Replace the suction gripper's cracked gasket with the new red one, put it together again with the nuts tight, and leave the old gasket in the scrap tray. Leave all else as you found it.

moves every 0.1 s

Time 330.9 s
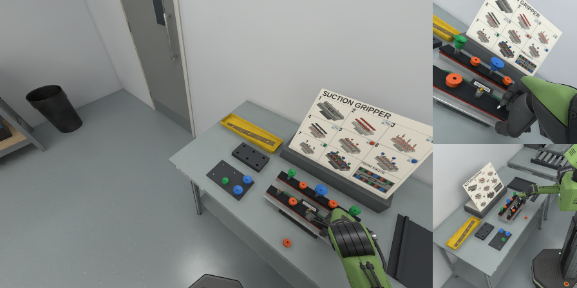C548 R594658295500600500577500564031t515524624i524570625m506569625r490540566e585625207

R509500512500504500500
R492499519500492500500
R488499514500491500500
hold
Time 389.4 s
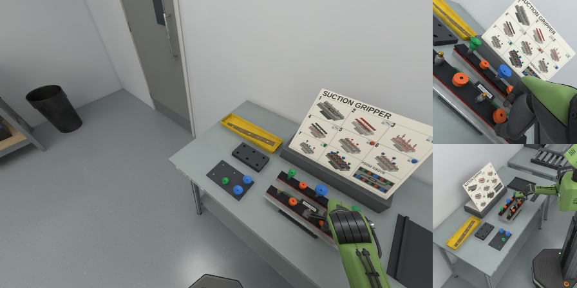C548 R594655301510599493562499578023t515520624i515573625m506544574r490540566e582628213

R501486499505515505500
R500485500504516505500
R500486500504515505500
R500486500503513504500
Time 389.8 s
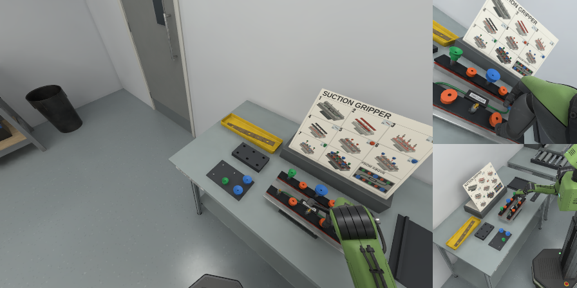C548 R594649301502600499577499563023t515521624i515573625m506544574r490540566e584627216

R500487500502510503500
R500491500
hold
R500500500500500500500
hold
R500501500500499500500
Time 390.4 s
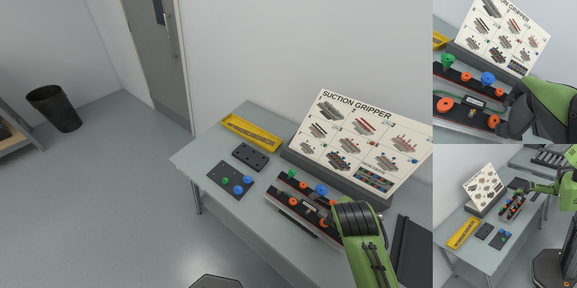C548 R593646301500600500582500558022t515521624i515573625m506544574r490540566e585627219

R500507500500495499500
R499513500500491497500
R499513499501486496500
R499509499501484494500
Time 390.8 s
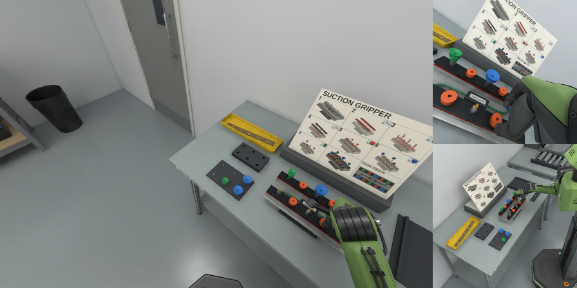C548 R593650301503600500574497567022t515521624i515573625m506544574r490540566e585627214

R498505500501483493500
R498504500501483493500
R498504500500483492500
R498504500500483492500
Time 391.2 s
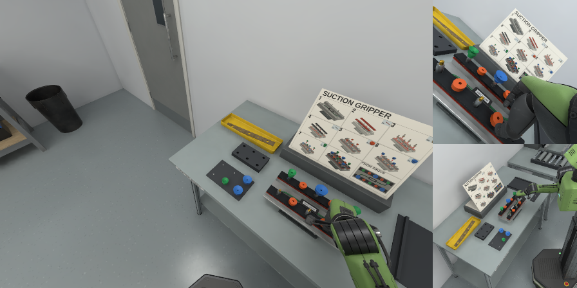C548 R593652301514599503555490583022t515521624i515573625m506544574r490540566e586624207

R498504500500484492500
R499504500499484491500
R499504499498484491500
R498504500498484491500
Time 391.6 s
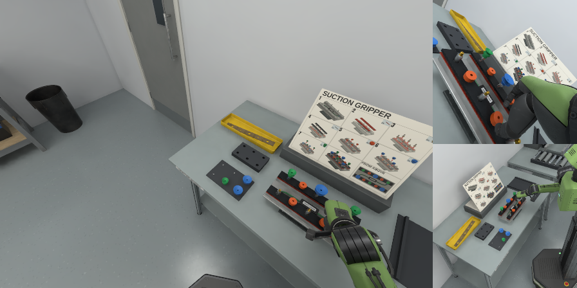C548 R593654301525597506533486593022t515521624i515573625m506544574r490540566e587622203

R498504500498484491500
R498504500498485490500
R498504499497485490500
R498505499497486490500
